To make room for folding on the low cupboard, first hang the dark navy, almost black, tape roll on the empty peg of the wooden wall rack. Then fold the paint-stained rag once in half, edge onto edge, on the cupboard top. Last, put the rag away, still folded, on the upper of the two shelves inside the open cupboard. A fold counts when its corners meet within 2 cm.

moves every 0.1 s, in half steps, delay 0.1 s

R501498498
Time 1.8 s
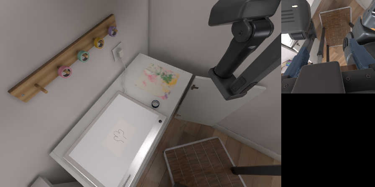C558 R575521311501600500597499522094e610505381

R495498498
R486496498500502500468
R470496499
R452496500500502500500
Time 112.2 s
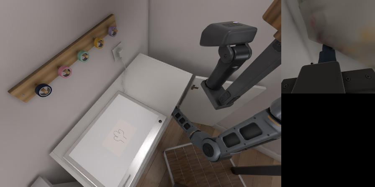C558 R510749368435564541554577466000e577663273

R515496524
R516496523
R516496523501500498500
R516496523
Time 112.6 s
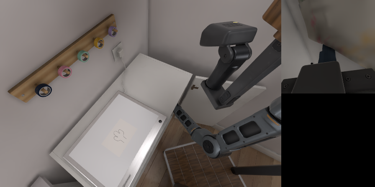C558 R513749373435564541554577466000e578664277

R514496522
R514496522
R510496516
R507496510
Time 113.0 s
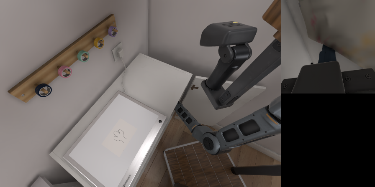C558 R516749378435564541555576466000e580665280

hold
hold
hold
R502498501
R503498503
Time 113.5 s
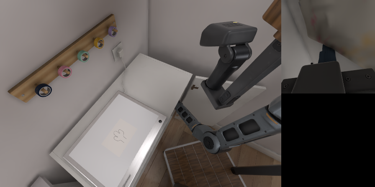C558 R516749379435564541555577466000e581666281

R505496504
R506496507
R508496510
R508496510
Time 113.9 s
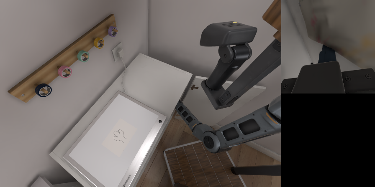C558 R517749380435564541555576466000e581666282

R508496510499500502500
R507496510
R506496507
hold
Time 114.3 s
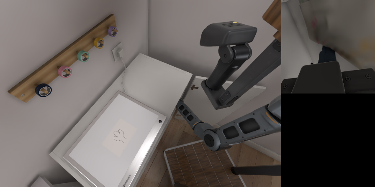C558 R519749383435564541554577465000e583667284

R502496501
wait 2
R499496497
R496494494
R494492489
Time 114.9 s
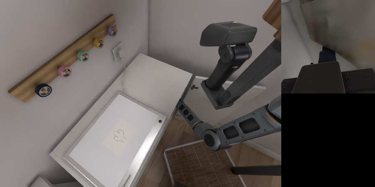C558 R519749383435564541554577465000e583667285

R491490485
R489486486
R490480489501500498500
R492472494
